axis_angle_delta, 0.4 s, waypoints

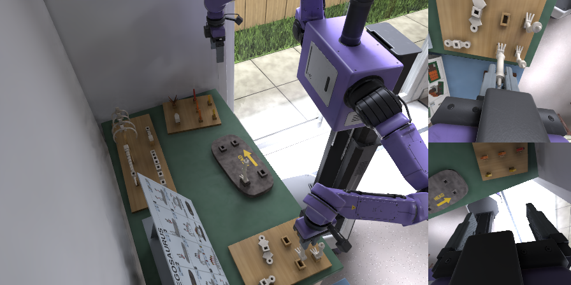R 429 -290 1114, 0 0 -100, 0 -100 0, 94. L 349 485 954, 0 0 -100, -99 -17 0, 17. Base. Camera 661 829 1822, -12 -67 -74, -98 22 -4

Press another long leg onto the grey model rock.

right position: 0.0 0.0 0.0
left position: 0.2 -15.7 1.4; rotation: -0.06 0.03 1.00 2.9; gripper: 0.0
